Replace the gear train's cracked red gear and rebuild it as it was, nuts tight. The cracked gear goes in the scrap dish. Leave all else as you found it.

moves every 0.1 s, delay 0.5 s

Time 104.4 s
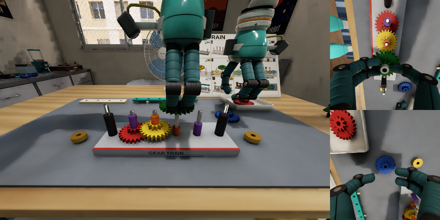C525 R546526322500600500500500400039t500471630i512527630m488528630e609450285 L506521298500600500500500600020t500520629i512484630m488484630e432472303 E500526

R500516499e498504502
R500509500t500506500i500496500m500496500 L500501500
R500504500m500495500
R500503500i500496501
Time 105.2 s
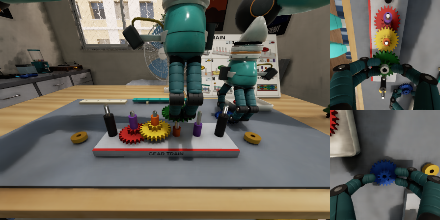C525 R546540321500600500500500400033t500475630i512525630m488525630e607456287 L507524298500600500500500600019t500520629i512484630m488484630e433474302 E500526

Ri500495500m500495500
Ri500495500m500495500
Ri500495500m500495500 L500500500
Ri500495500m500501500
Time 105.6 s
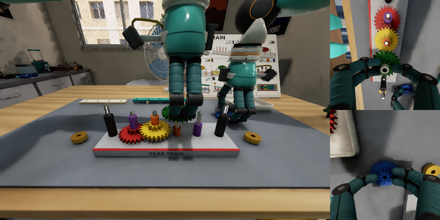C525 R546540322500600500500500400025t500478630i512520631m488520631e608456287 L507524298500600500500500600019t500520629i512484630m488484630e433474302 E500526

Ri500495500m500501500
Rt500504500i500499500m500499500
Rt500506499i500499499m500497499
L500503500
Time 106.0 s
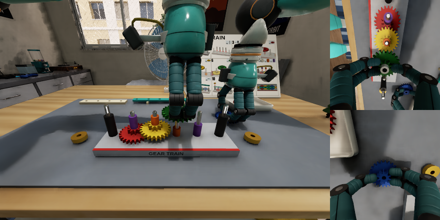C525 R546540321500600500500500400022t500475629i512514630m488515630e608456287 L507524298500600500500500600019t500520629i512484630m488484630e433474302 E500526

Ri500497499m500496499 L499506500501500501500
L499511500
R500501500 L500513500
L501512500
L501510500
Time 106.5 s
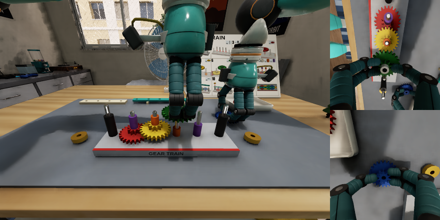C525 R546540321500600500500500400020t500477629i512514631m488515630e608456287 L507524298500600500500500600019t500520629i512484630m488484630e433474302 E500526

L500508500
L499506500t500498499
Lt500499500i500501500m500501500
Lt500501500i500499500m500499500
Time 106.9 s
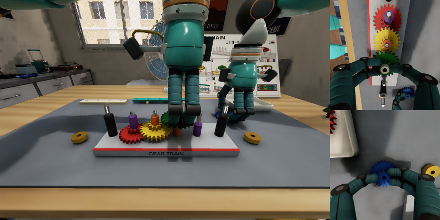C525 R546540321500600500500500400019t500478629i512514631m488514630e608456287 L507529298499600501500499600019t500520629i512484630m488484630e433477302 E500526

Lt500502500i500497500m500497500
Lt500504500i500496500m500496500
Lt500505500i500495500m500495500
Lt500508500i500491500m500490500
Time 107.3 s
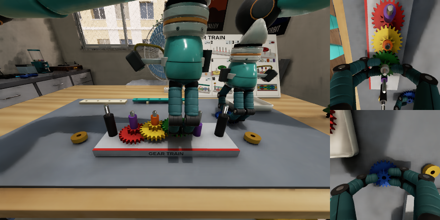C525 R546540321500600500500500400019t500478629i512514631m488514630e608456287 L507532298499600501500499600020t500520629i512484630m488484630e433478302 E500526

Lt500507501i500491501m500490501
Lt500506501i500492501m500491501
Li500494501m500494501
hold
Lt500501501
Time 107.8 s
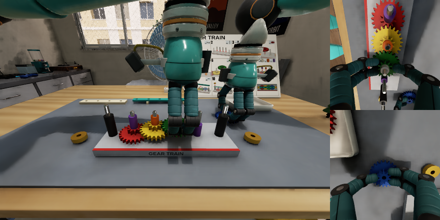C525 R546540321500600500500500400019t500478629i512514631m488514630e608456287 L507532298499600501500499600030t500526629i512479630m488479630e433478302 E500526

L500500501t500498501i500500501m500500501
L500496501t500495500i500501500m500501500
L499490501t500494498i500503499m500503499
L499479500t500495498
